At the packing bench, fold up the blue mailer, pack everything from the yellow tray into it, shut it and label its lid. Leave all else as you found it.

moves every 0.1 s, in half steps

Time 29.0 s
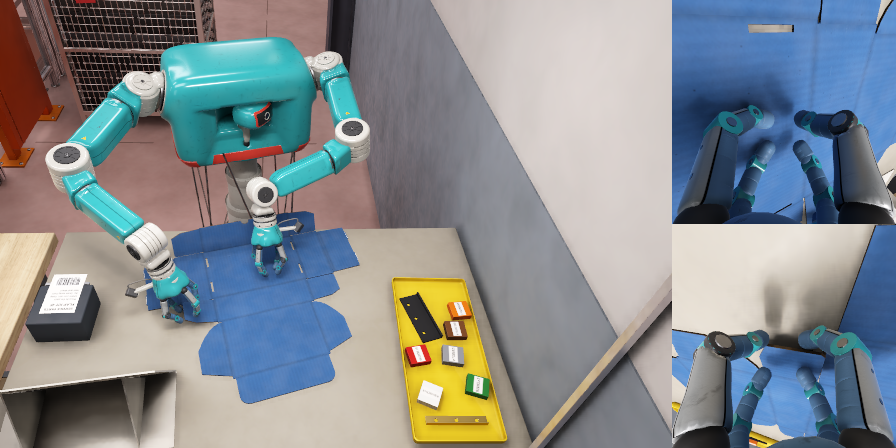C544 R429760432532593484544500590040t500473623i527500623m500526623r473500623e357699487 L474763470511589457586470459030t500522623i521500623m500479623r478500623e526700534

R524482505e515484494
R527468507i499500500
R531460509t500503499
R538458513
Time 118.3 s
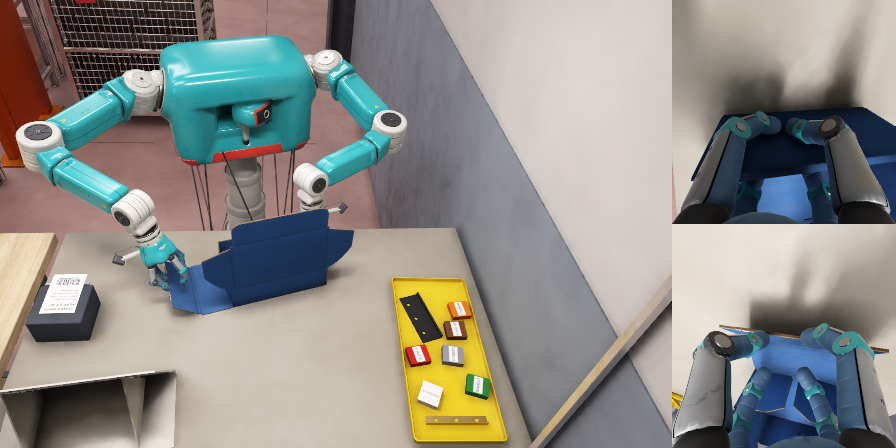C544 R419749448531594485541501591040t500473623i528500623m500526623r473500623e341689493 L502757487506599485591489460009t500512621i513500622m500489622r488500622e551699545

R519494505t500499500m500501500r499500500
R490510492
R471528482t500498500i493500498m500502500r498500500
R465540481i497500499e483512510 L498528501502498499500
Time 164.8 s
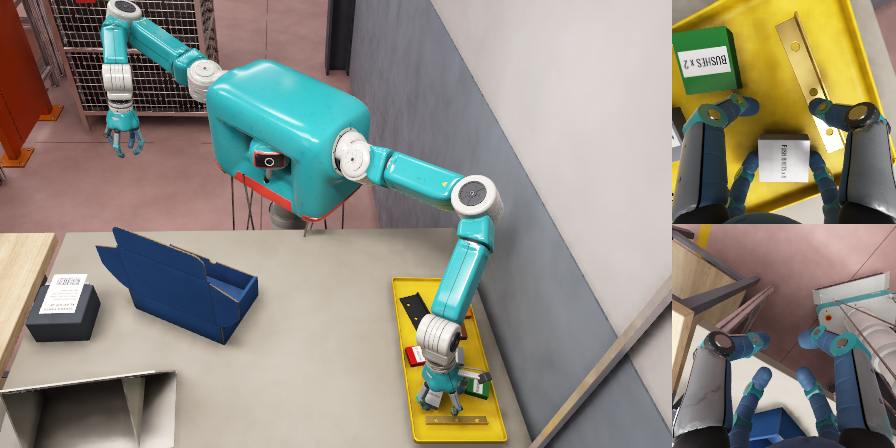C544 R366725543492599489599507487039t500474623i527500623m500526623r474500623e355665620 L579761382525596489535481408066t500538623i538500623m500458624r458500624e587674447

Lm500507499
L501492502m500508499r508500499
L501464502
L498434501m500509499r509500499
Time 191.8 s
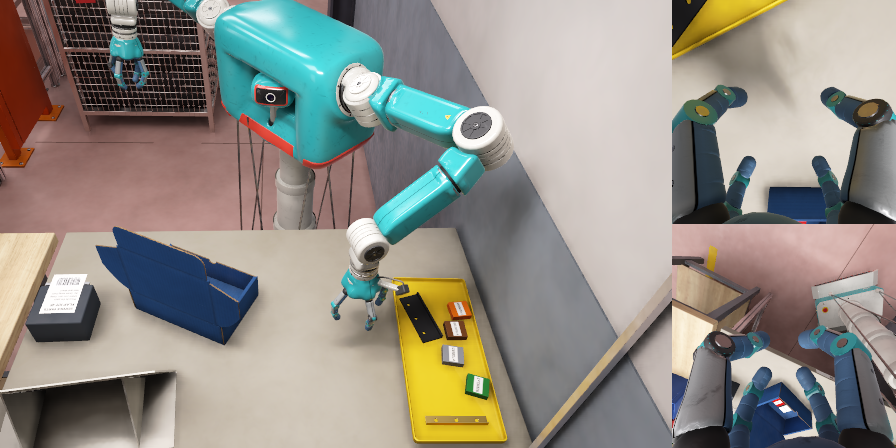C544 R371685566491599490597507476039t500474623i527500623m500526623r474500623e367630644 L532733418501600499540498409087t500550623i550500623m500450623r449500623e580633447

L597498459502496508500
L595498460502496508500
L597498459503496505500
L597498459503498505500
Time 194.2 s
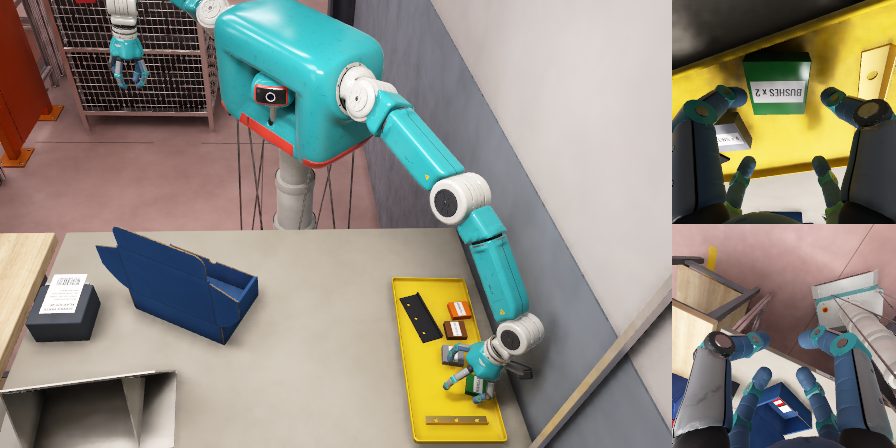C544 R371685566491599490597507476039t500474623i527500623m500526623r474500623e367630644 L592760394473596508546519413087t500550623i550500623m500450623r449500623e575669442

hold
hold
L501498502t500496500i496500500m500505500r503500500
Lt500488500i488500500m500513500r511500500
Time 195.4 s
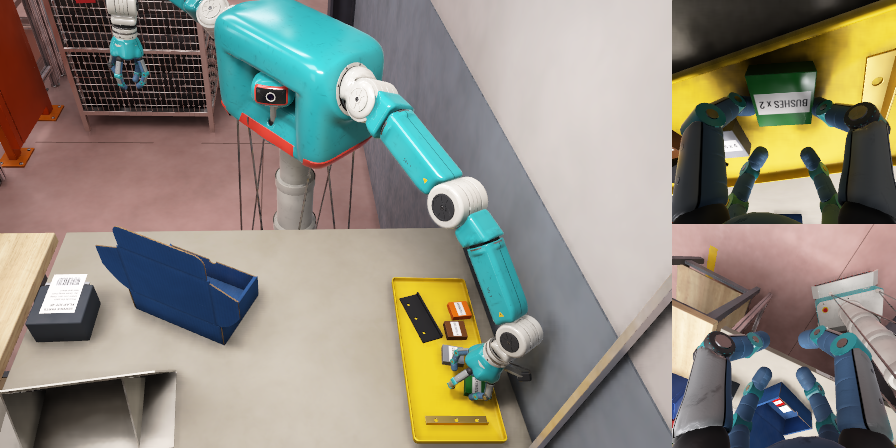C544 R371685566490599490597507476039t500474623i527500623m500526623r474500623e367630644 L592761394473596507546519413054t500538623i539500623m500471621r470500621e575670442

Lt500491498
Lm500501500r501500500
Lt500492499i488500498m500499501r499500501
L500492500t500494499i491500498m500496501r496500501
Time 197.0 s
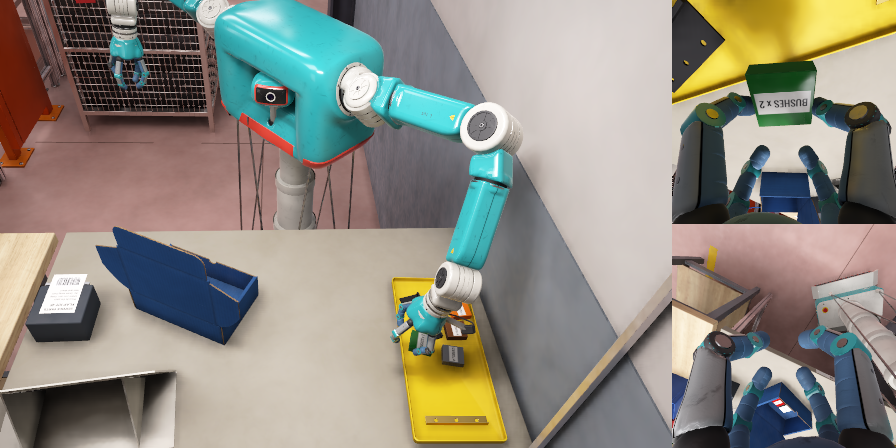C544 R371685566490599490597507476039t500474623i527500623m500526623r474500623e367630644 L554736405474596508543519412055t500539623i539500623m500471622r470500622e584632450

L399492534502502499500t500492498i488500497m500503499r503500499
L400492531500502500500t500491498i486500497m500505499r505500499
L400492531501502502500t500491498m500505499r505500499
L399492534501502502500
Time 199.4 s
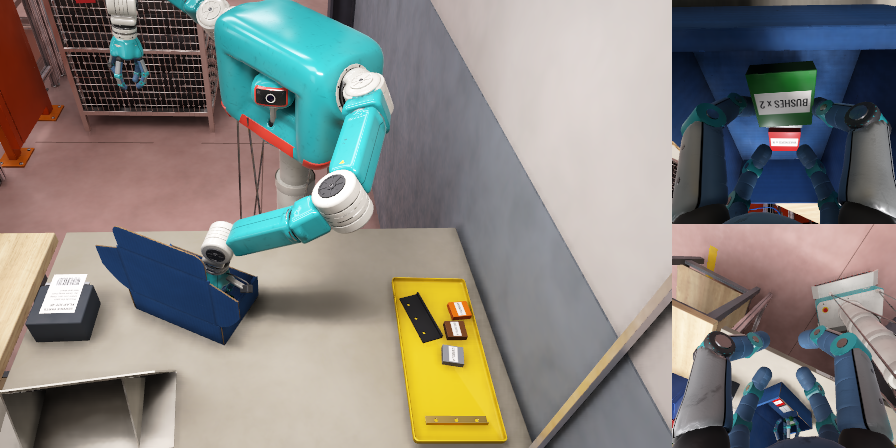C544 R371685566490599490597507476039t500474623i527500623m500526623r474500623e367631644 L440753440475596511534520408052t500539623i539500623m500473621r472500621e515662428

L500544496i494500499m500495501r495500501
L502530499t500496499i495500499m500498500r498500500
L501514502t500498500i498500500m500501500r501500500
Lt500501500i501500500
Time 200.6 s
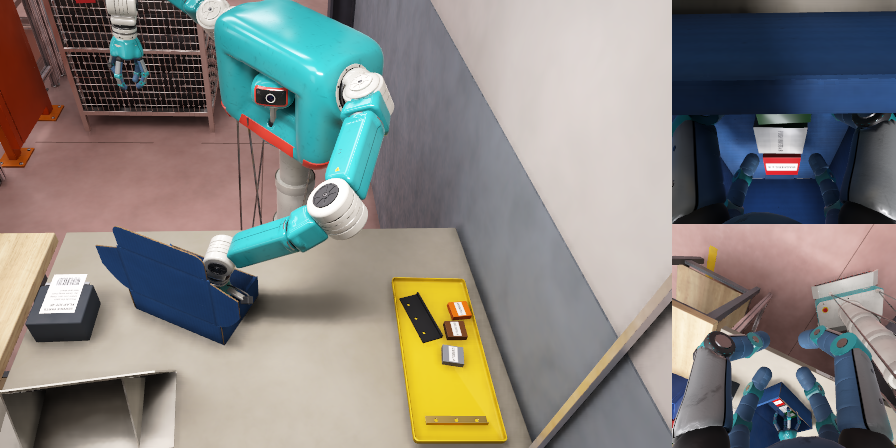C544 R371685566491599490597507476039t500474623i527500623m500526623r474500623e367631644 L440761439474596511534519408081t500548623i549500623m500454623r454500623e513668429

Li499500500
hold
hold
L502466503
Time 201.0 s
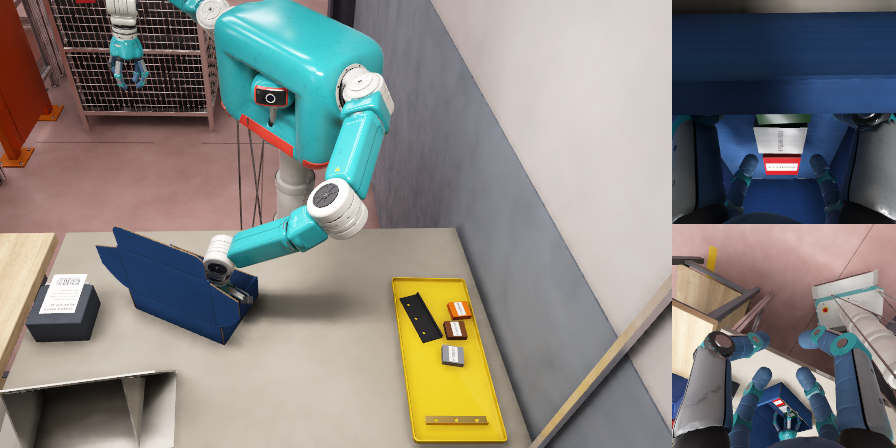C544 R371685566491599490597507476039t500474623i527500623m500526623r474500623e367631644 L440761439474596511534519408082t500548623i548500623m500453623r453500623e513668429

L504432507
L507408508e516438488
L514400508502502499500
L539414500502508499500
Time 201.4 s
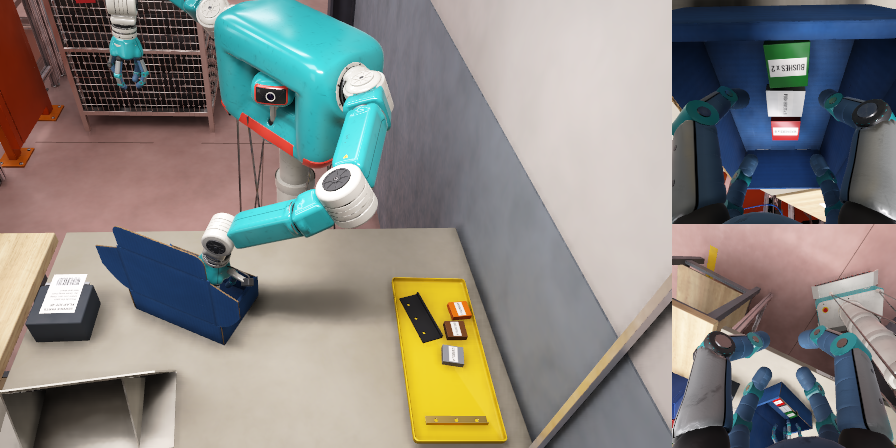C544 R371685566490599490597507476039t500474623i527500623m500526623r474500623e367630644 L442743440474596511534520408082t500548623i548500623m500453623r453500623e518655427

L569438494500516500500t500504500i504500500m500495500r495500500
L591466488500522500500t500505500i505500500m500494500r494500500
L602490484502526499500
L605502482502528499500
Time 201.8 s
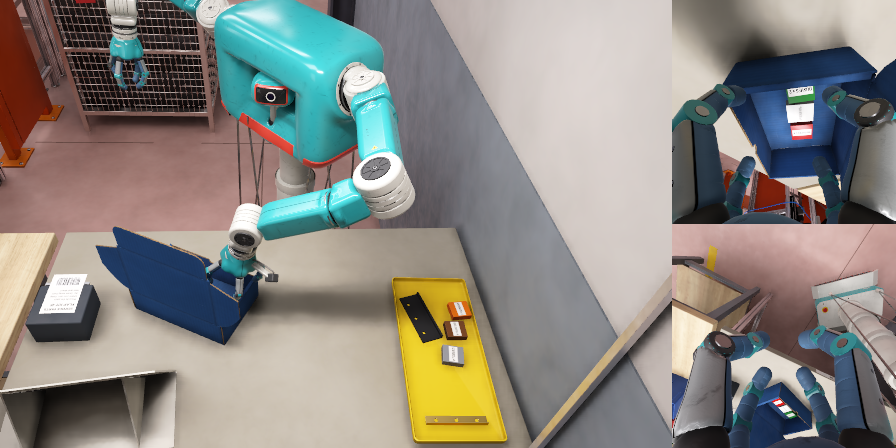C544 R371685566491599490597507476039t500474623i527500623m500526623r474500623e367630644 L460735437477596515519519404091t500552623i552500623m500448623r448500623e536648426

L605504482500526500500
L605504482500526500500
L605504482502526499500
L605502482502526499500
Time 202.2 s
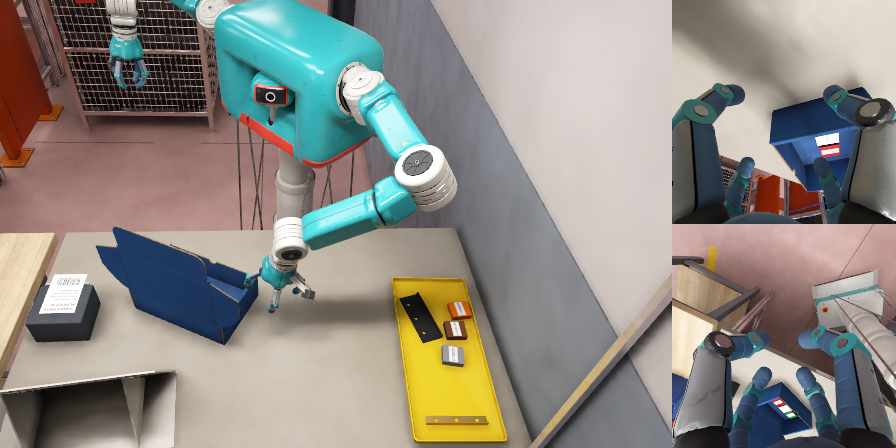C544 R371685566491599490597507476039t500474623i527500623m500526623r474500623e367630644 L483736433480596519500519402092t500553623i553500623m500447623r447500623e554645430

L604502483500526500500
L603504481500526500500
L603504481500526500500
L604502480500526500500
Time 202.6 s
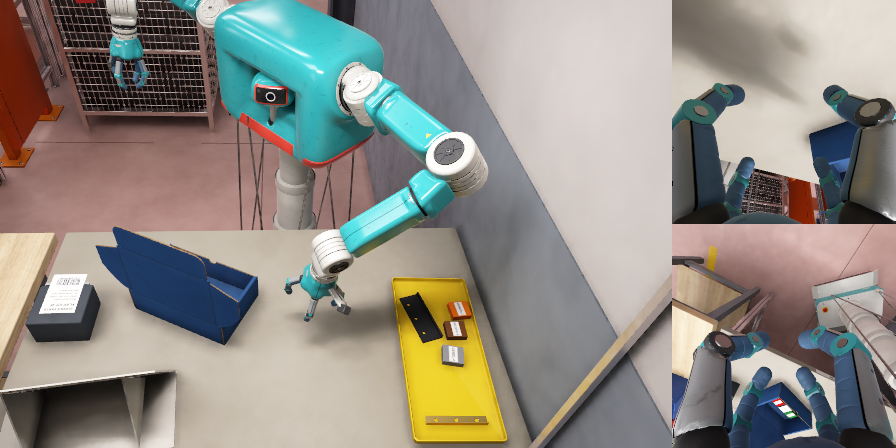C544 R371685566491599490597507476039t500474623i527500623m500526623r474500623e367630644 L506738429484596522481519404092t500553623i553500623m500447623r447500623e568641436

L605502482500526500500
L604502483500526500500
L605502482500528500500
L604502480500528500500
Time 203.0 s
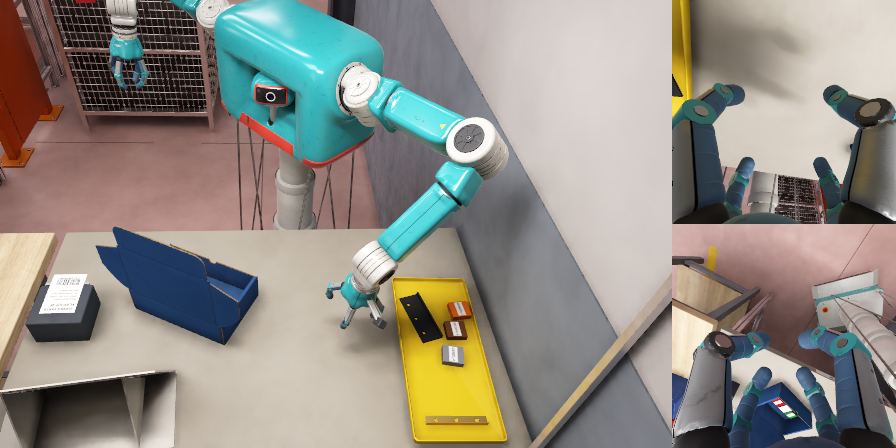C544 R371685566491599490597507476039t500474623i527500623m500526623r474500623e367630644 L530738425489596525462519409092t500553623i553500623m500447623r447500623e577637443

L603504481500526500500
L603504481500526500500
L603502481500526500500
L604502483500526500500
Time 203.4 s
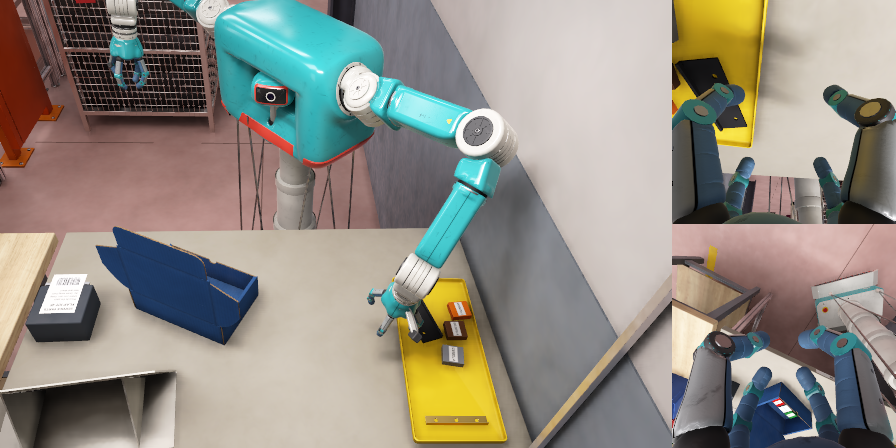C544 R371685566491599490597507476039t500474623i527500623m500526623r474500623e367630644 L552740421494596527445520419092t500553623i553500623m500447623r447500623e582634447

L605504482500526500500
L604504480498528501500
L603504481498528501500
L599508483500526500500
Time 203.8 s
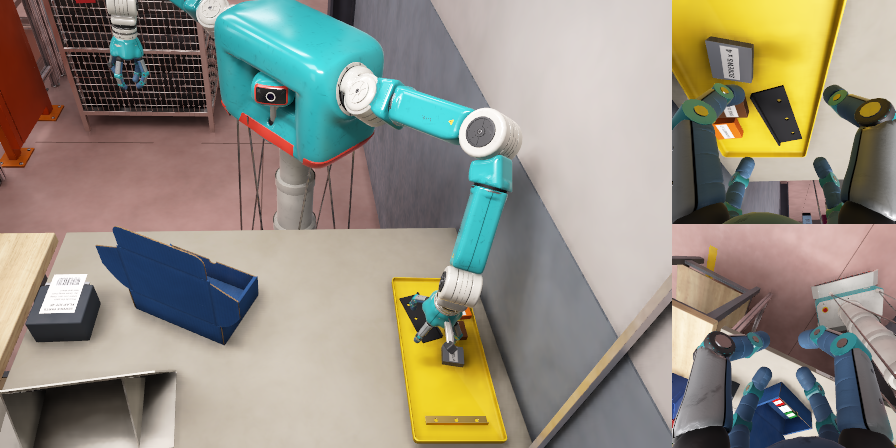C544 R371685566491599490597507476039t500474623i527500623m500526623r474500623e367630644 L576741416500596527430519431092t500553623i553500623m500447623r447500623e584634449

L590516484500522500500
L562532487500516500500
L533542492499510498500e484532481
L512530497e486522485
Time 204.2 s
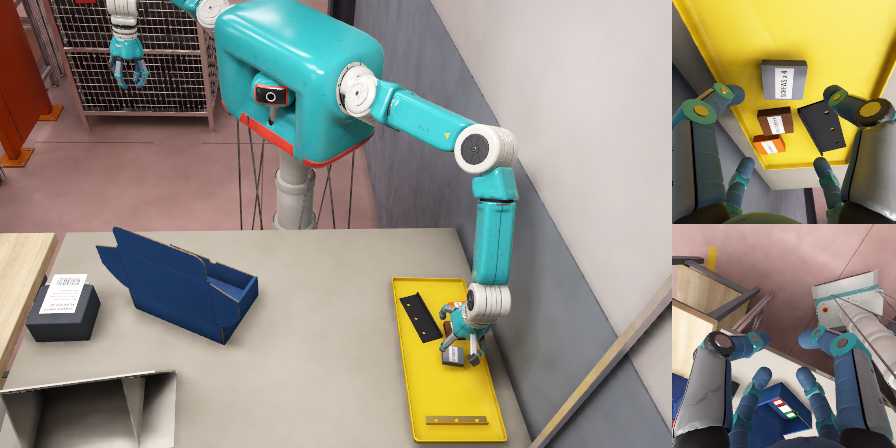C544 R371685566490599490597507476039t500474623i527500623m500526623r474500623e367630644 L590748414503596528422520441092t500553623i553500623m500447623r447500623e582641446

hold
hold
hold
L502512515
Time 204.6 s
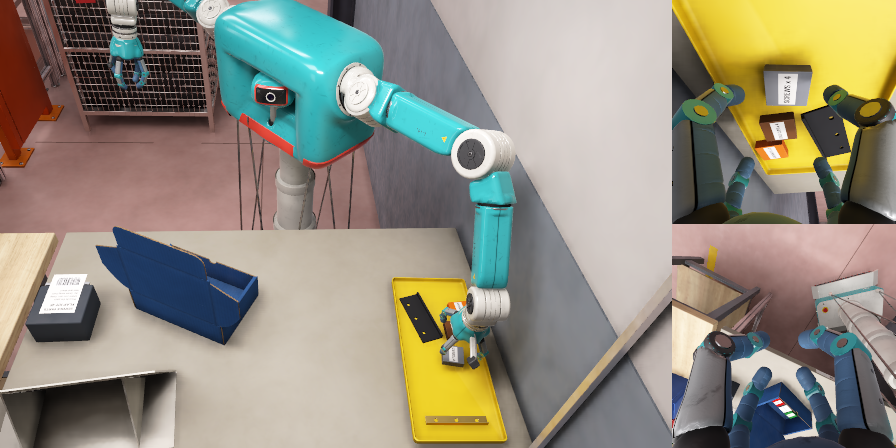C544 R371685566490599490597507476039t500474623i527500623m500526623r474500623e367630644 L591749414504596528422520441092t500553623i553500623m500447623r447500623e581642445

L501528530500502500500
L502534527
L502534515
L501536506
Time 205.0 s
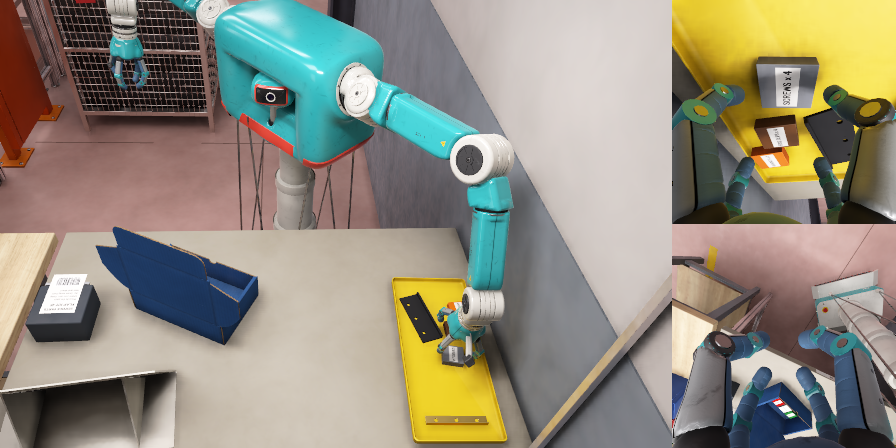C544 R371685566490599490597507476039t500474623i527500623m500526623r474500623e367630644 L591756419504596528421520442092t500553623i553500623m500447623r447500623e581645445

L499534503
L500518500
hold
hold
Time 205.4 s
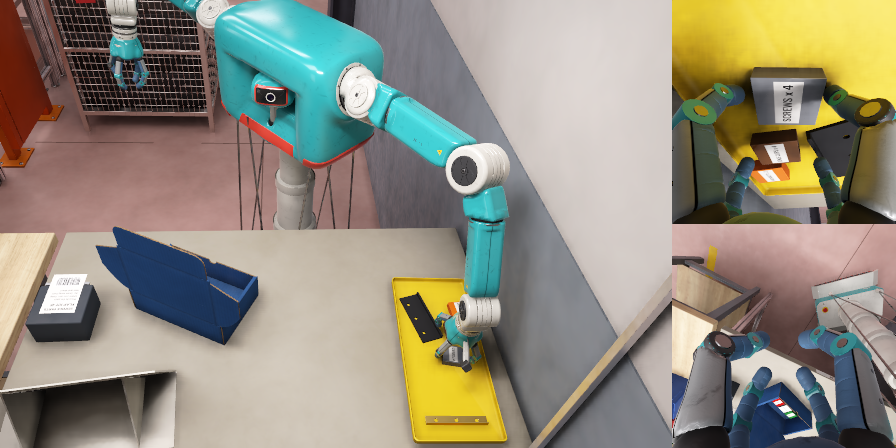C544 R371685566491599490597507476039t500474623i527500623m500526623r474500623e367630644 L591761419504596528421520442092t500553623i553500623m500447623r447500623e580649443

Lt500494500i496500500m500504500r504500500
L500498500t500486500i488500500m500511500r512500500
Li488500500m500511500r512500500
Lt500492500i490500500m500511500r511500500
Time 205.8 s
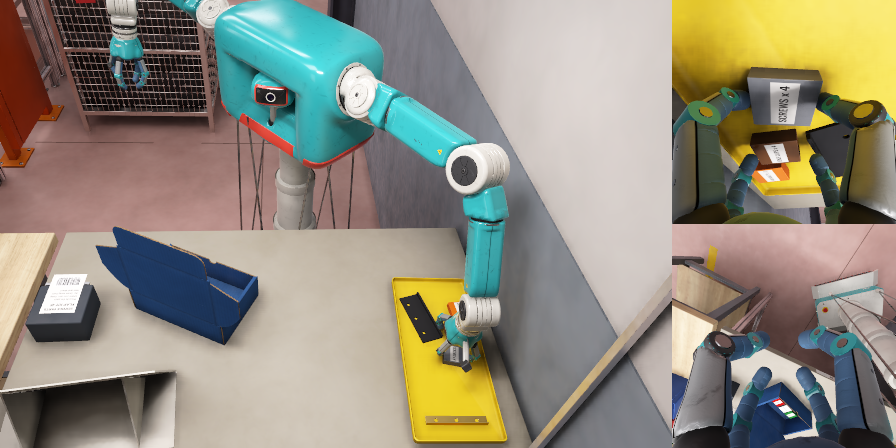C544 R371685566490599490597507476039t500474623i527500623m500526623r474500623e367630644 L591761419504596528421520442074t500542623i545500623m500455623r456500623e580649443

Lt500502500i501500500m500505500r505500500
Lt500499500i498500500m500501500r501500500
Lt500494499i492500499m500505499r505500499
Lt500490498i486500498m500511498r511500498
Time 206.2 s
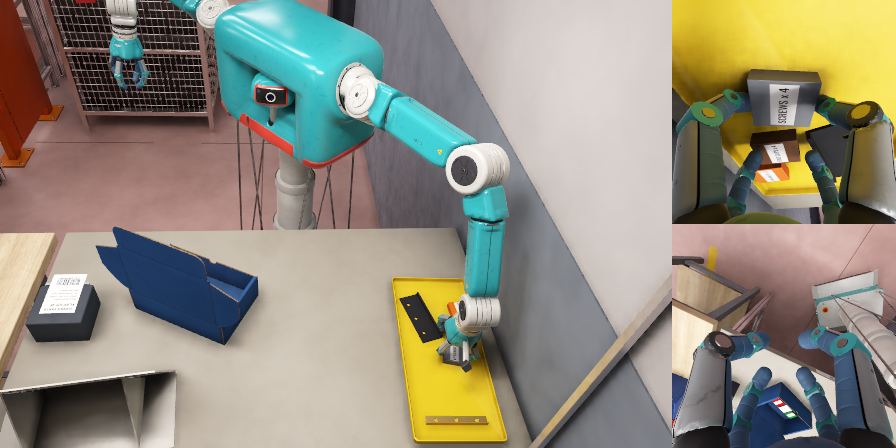C544 R371685566490599490597507476039t500474623i527500623m500526623r474500623e367630644 L591761419504596528421520442066t500541623i543500623m500462623r462500623e580649443

Lt500489498i485500497m500512497r512500497
Lt500491498
Lt500492499i487500498m500503500r503500500
Lt500494499i491500499m500497501r497500501
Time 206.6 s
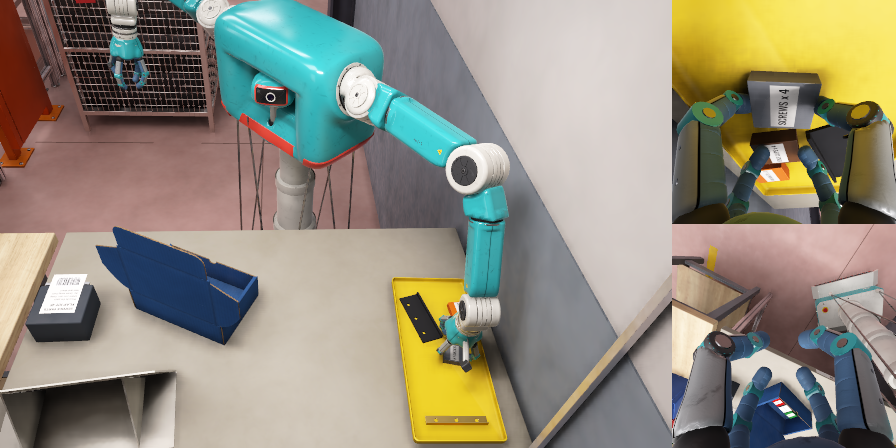C544 R371685566490599490597507476039t500474623i527500623m500526623r474500623e367630644 L591761419504596528421520442056t500540623i542500623m500471621r471500621e580649443

Lt500496500i494500500m500493502r494500502
L500494500t500498500i497500500m500492502r492500502
L501468502t500499500i497500500m500493501r493500501
L499438503t500496499i495500499m500497500r497500500
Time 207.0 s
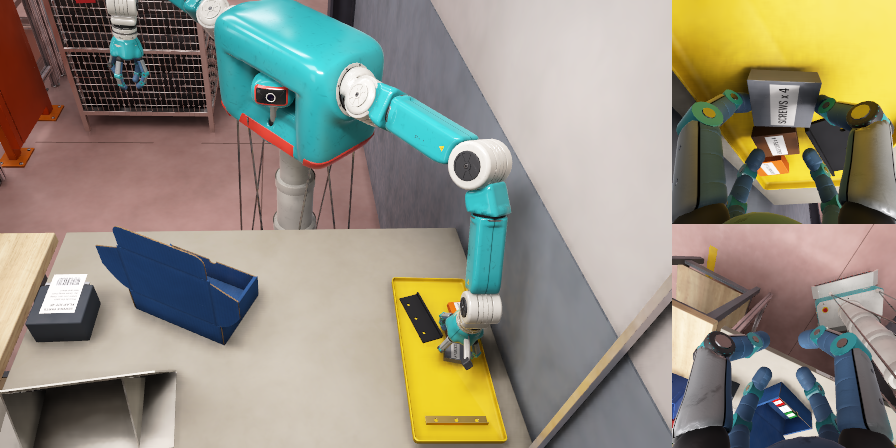C544 R371685566490599490597507476039t500474623i527500623m500526623r474500623e367630644 L591756419504596528421520442065t500542623i543500623m500463623r464500623e581646444

L495414503500498500500t500493499i489500499m500504499r504500499
L481404504501496502500t500490498i486500498m500509498r509500498
L451422511501488502500
L421450516500482500500t500488498i484501497m500508498r508500498
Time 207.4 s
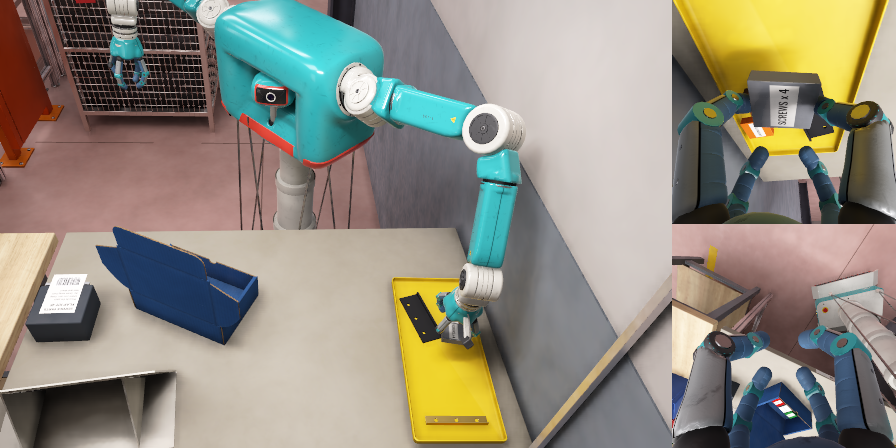C544 R371685566490599490597507476039t500474623i527500623m500526623r474500623e367630644 L583739420502596527425519436056t500540623i542500623m500470621r471500621e585633451

L405474517500478500500t500491499i487501498m500502500r502500500
L398488516502476499500t500493499i490501498m500497501r497500501
L396494517502476499500t500495500i492501499m500494502r494500502
L396496517501474502500t500496499i493501499m500493501r493500501
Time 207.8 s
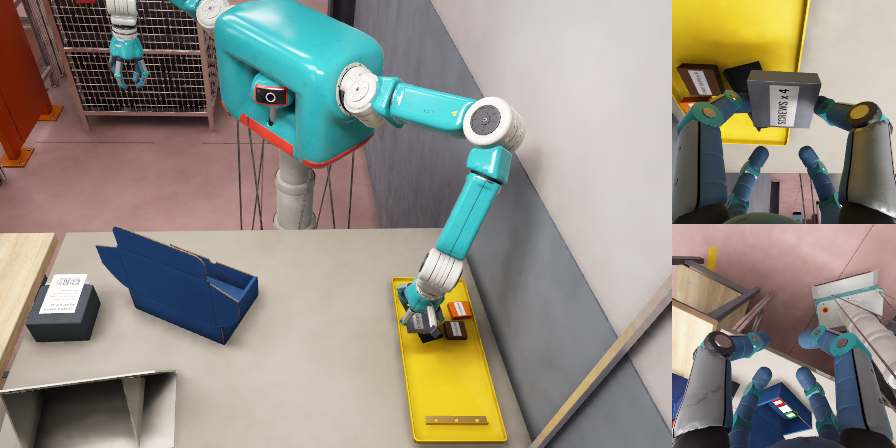C544 R371685566490599490597507476039t500474623i527500623m500526623r474500623e367630644 L560737424497596527438520424059t500540623i543500623m500468622r469500622e585631452

L396496520501474502500t500496500i494501500m500494501r494500501
L397494519500476500500t500496500i495501500
L396494517500476500500t500495499i493501499m500499500r499500500
L396494517500474500500t500492498i488501498m500505499r505500499
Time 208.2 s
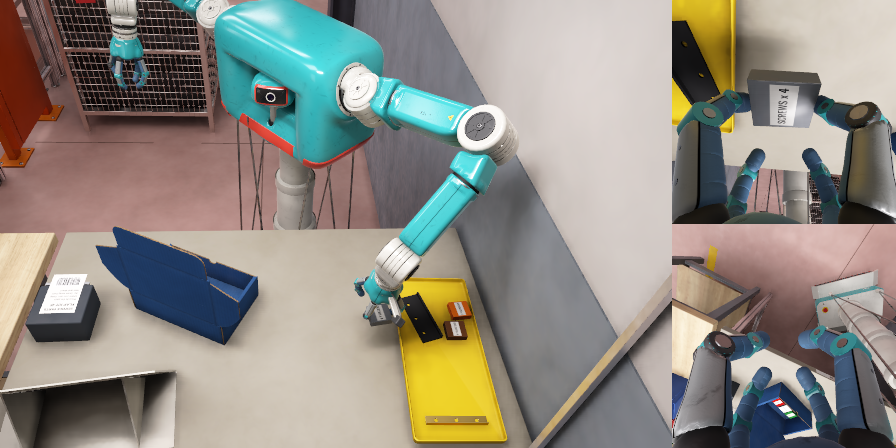C544 R371685566490599490597507476039t500474623i527500623m500526623r474500623e367630644 L537736428492596526453519414062t500540623i543500623m500464623r465500622e582633448

L396494517500474500500t500491498i486501498m500506499r506500499
L399494518500476500500i487501498e465516468
L399494518500476500500t500493499i489501499m500501500r501500500
L397494519500476500500t500495500i491501499m500497501r497500501
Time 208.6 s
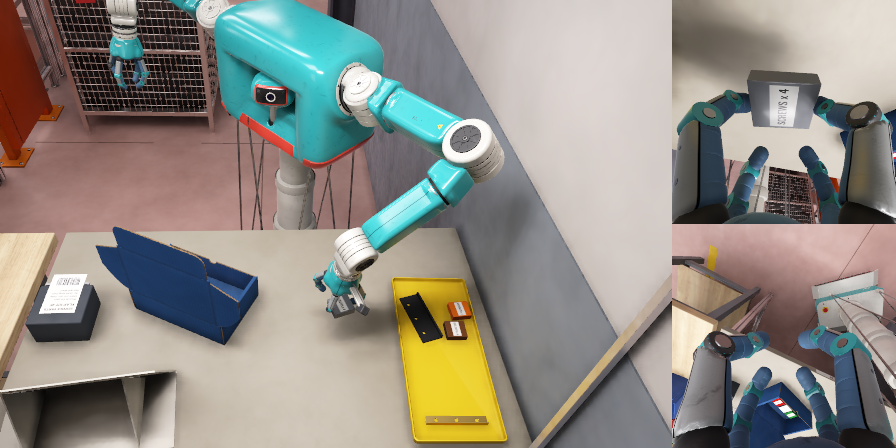C544 R371685566490599490597507476039t500474623i527500623m500526623r474500623e367630644 L514735432487596524469519407057t500540623i543500623m500469622r470500622e574637441

L397496519500476500500t500496500i493501499m500496501r495500501
L398494516500476500500t500496500i494501500m500495501r495500501
L399494518500474500500t500496499i495501499m500496500r496500500
L397494519500474500500t500497499m500497500r497500500
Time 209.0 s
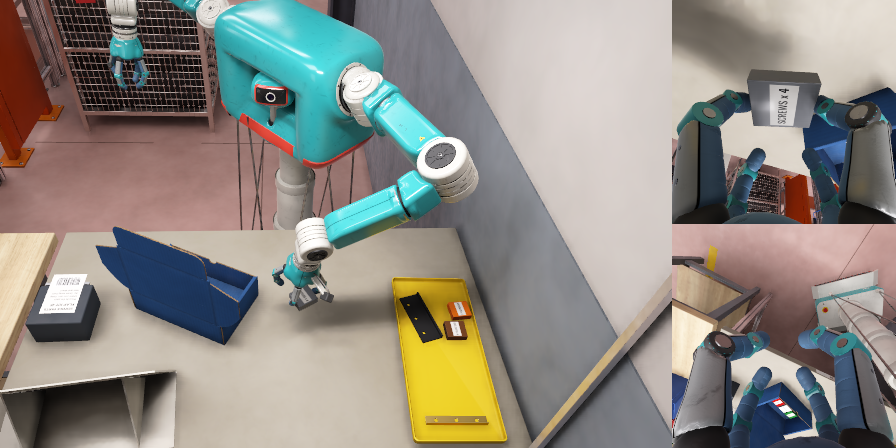C544 R371685566490599490597507476039t500474623i527500623m500526623r474500623e367630644 L491735436483596522487520403063t500540623i543500623m500464623r465500623e562643433

L397494519500476500500t500496499i493501499m500499500r499500500
L396494517500476500500t500492499i488501499m500505499r505500499e419518473
L396494517498474501500t500488498i484501498m500510498r510500498
L397494519498474501500i483501497m500510498r511500498
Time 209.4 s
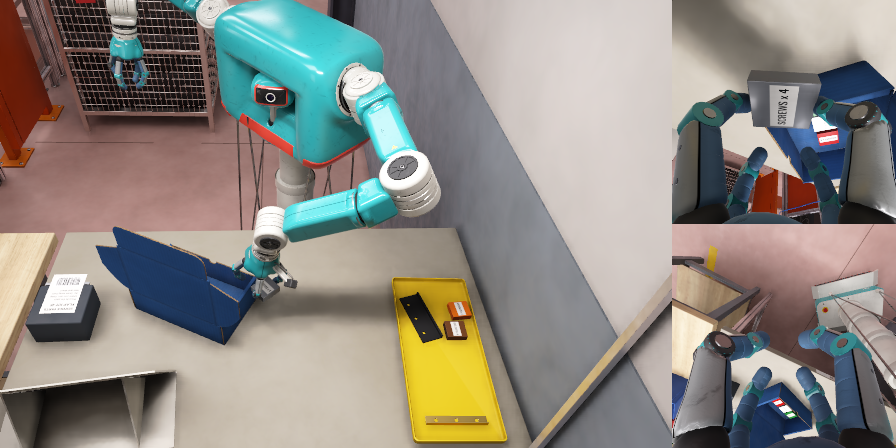C544 R371685566490599490597507476039t500474623i527500623m500526623r474500623e367630644 L468734439479596518505520402056t500539623i543500623m500469622r470500621e545648427

L397492519500476500500t500491498i486501498m500504499r504500499
L397494519500476500500t500493499i489501499m500498501r498500501
L399494518498476501500t500495499i491501499m500494501r494500501
L399496518498476501500t500496499i493501499m500493501r493500501
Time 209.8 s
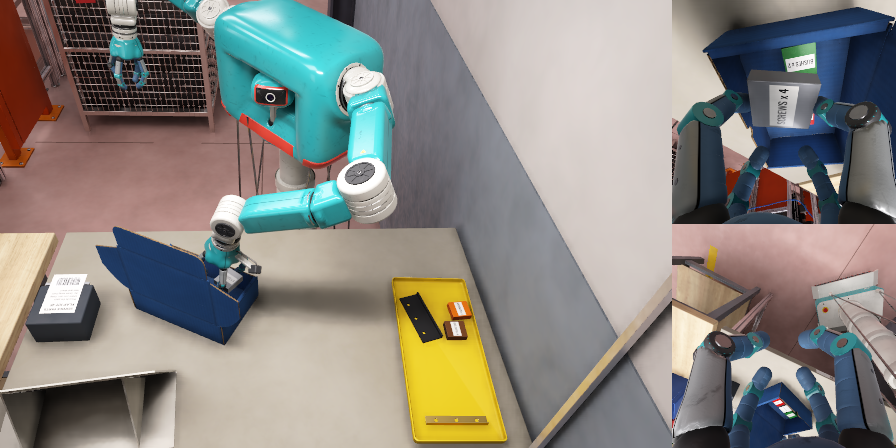C544 R371685566490599490597507476039t500474623i527500623m500526623r474500623e367630644 L445734443476596514523520405057t500540623i543500623m500469622r470500622e526652426

L407510516500478500500t500497499i494500499m500494501r494500501
L423532511500482500500t500497500m500495501r495500501
L453554502498488501500t500496499i493500499m500498500r498500500
L479570496t500492499i488500498m500505499r505500499e464542514
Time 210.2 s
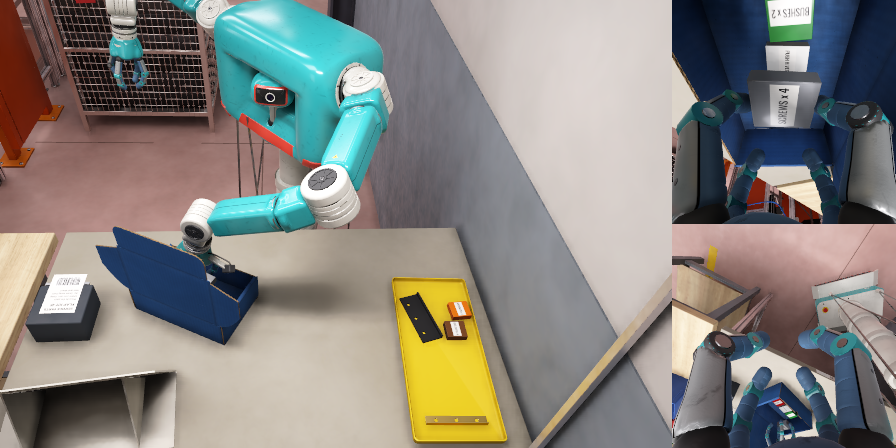C544 R371685566491599490597507476039t500474623i527500623m500526623r474500623e367630644 L430743445475596511534519408063t500541623i543500623m500464623r465500622e510659429

L494570494t500488498i484500497m500510498r510500498
L498560497i483500497m500510498
L501546497t500491498i486500498m500504499r504500499
L502530499500500500500t500494499i491500499m500499500r499500500
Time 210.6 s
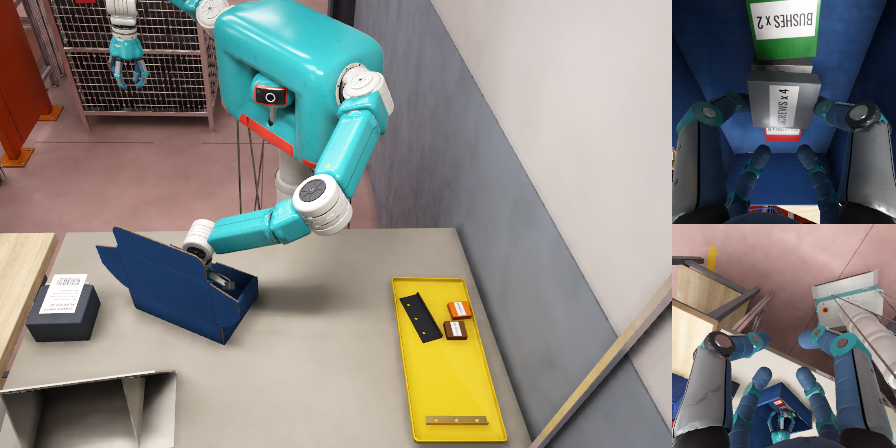C544 R371685566491599490597507476039t500474623i527500623m500526623r474500623e367630644 L430756444475596511534520408053t500540623i543500623m500473621r473500621e506667431

L502514499t500498500i497500500
L501502502t500501500i501500500m500497501r497500501
Lt500502500i502500500m500496501r496500501
Lt500503500i502500500m500495501r496500501
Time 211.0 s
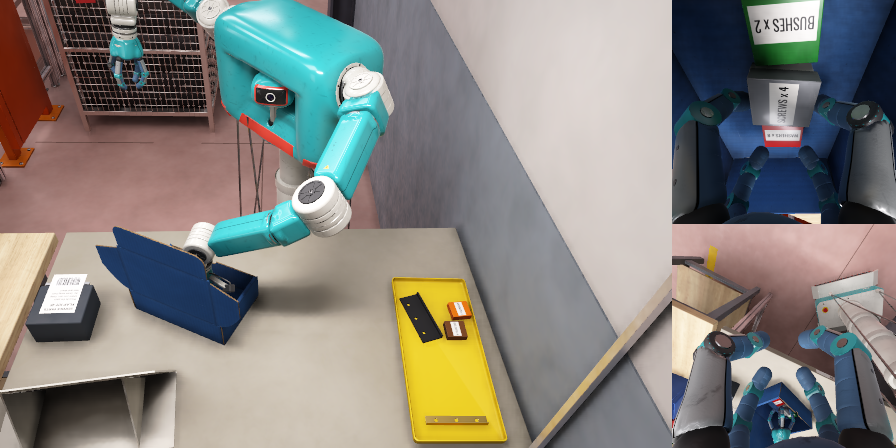C544 R371685566491599490597507476039t500474623i527500623m500526623r474500623e367630644 L430757444475596511534520408059t500542623i545500623m500469622r470500622e506669432

Lt500504500i503500500m500495500r495500500
Lt500511500i511500500m500483501r483500501
Lt500508500i509500500m500484501r483500501
Lt500504500i504500500m500487501r486500501
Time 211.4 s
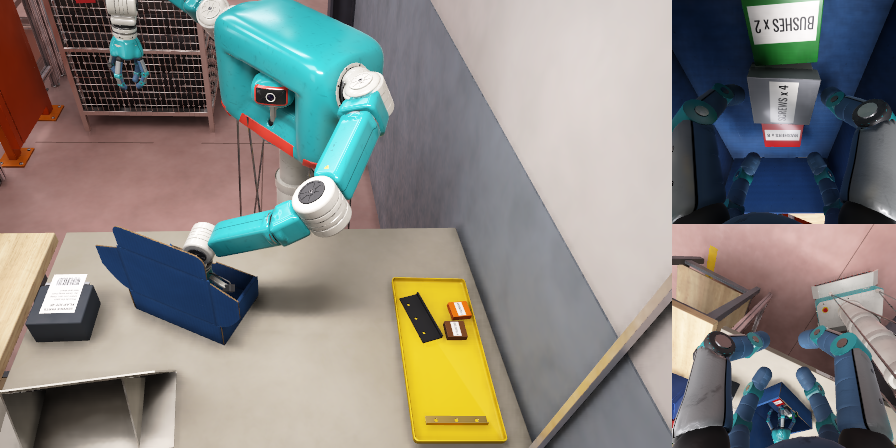C544 R371685566491599490597507476039t500474623i527500623m500526623r474500623e367630644 L430757444475596511534520408083t500551623i554500623m500454623r455500623e506669432

Li498500500m500493500
Lr496500500
hold
hold
L502466503
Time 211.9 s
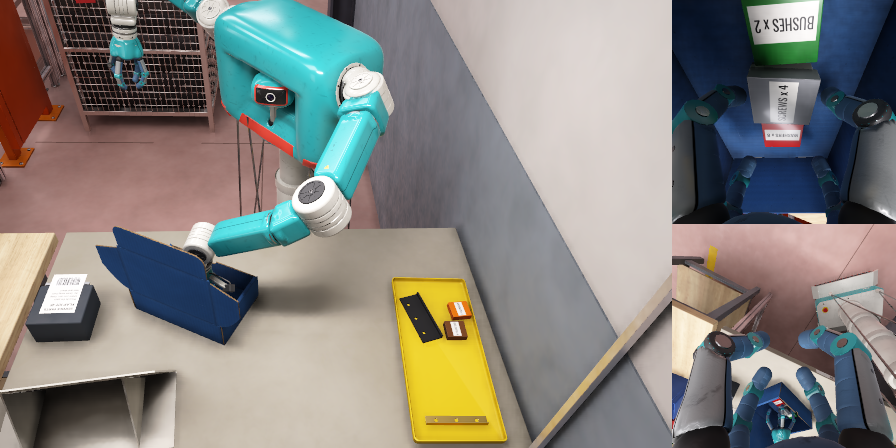C544 R371685566491599490597507476039t500474623i527500623m500526623r474500623e367630644 L430756444475596511534520408087t500551623i551500623m500450623r450500623e506669432

L506432506
L514410508500498500500
L530406508501498497500
L559432502499496494500
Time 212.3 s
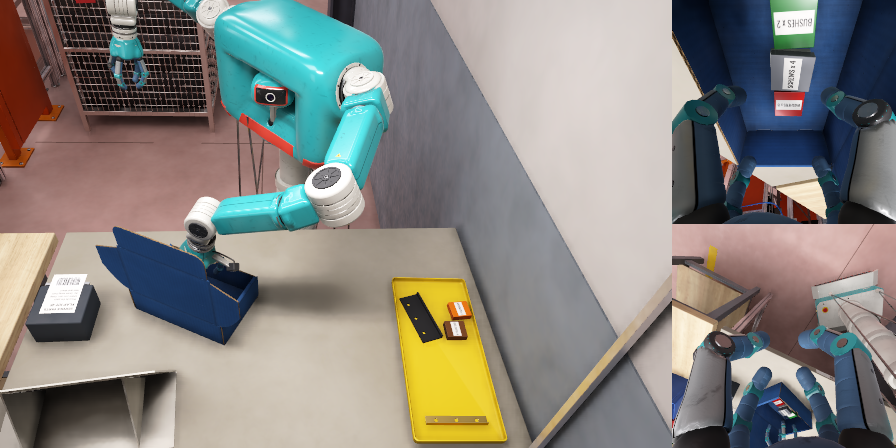C544 R371685566491599490597507476039t500474623i527500623m500526623r474500623e367630644 L434738445475596510535519408087t500551623i551500623m500450623r450500623e511658428

L589462496499494491500
L605486493498492489500e575464488
L607498492498492489500
L607502492498492489500
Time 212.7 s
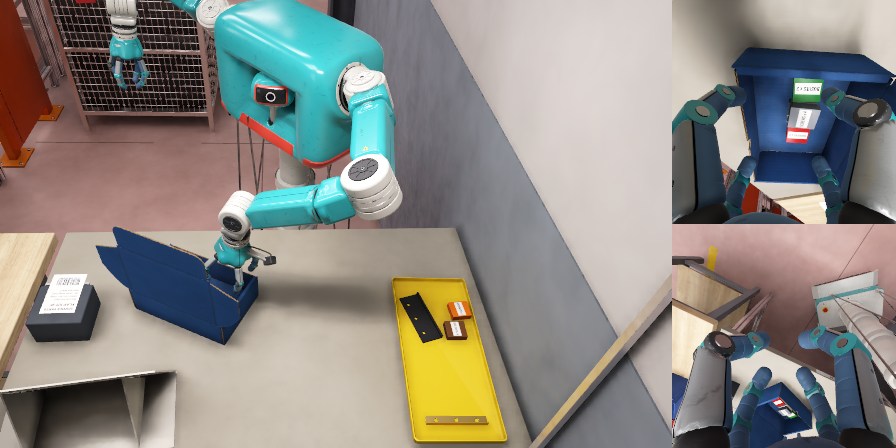C544 R371685566491599490597507476039t500474623i527500623m500526623r474500623e367630644 L457735443482598508542515411087t500551623i551500623m500450623r450500623e528650426

L607504492498492489500
L606502491498492489500
L609504491498492489500
L609504491498492489500
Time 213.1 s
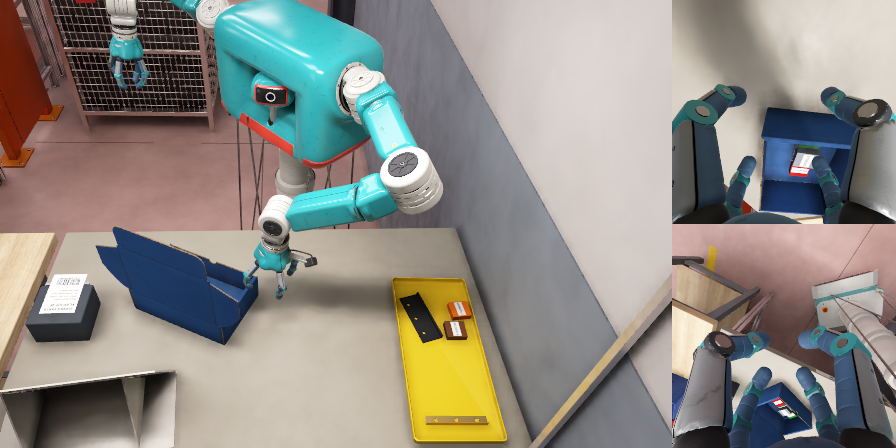C544 R371685566491599490597507476039t500474623i527500623m500526623r474500623e367630644 L481737441489599505549510413087t500551623i551500623m500450623r450500623e546646428

L606502491498492489500
L606502491498492489500
L606504491500492488500
L606504491498492489500
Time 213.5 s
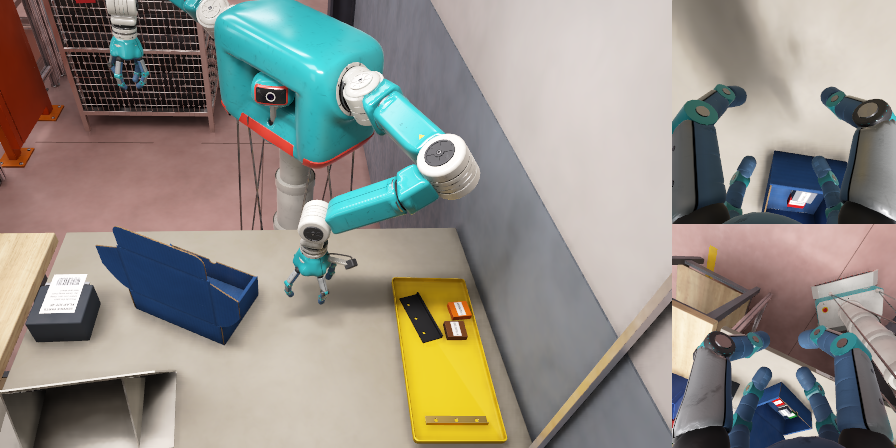C544 R371685566491599490597507476039t500474623i527500623m500526623r474500623e367630644 L504738438497600504555505416087t500551623i551500623m500450623r450500623e562641433

L607502492498492489500
L607502492498492489500
L606502491498492489500
L608502490498490489500
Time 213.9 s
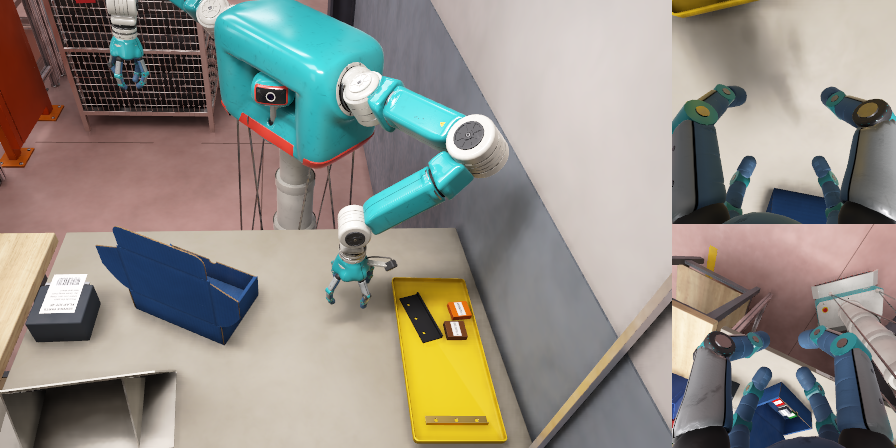C544 R371685566491599490597507476039t500474623i527500623m500526623r474500623e367630644 L528738436505600502560499420087t500551623i551500623m500450623r450500623e576636443

L608502490498490489500
L606502491498492489500
L607504492498492489500
L606504491499492491500
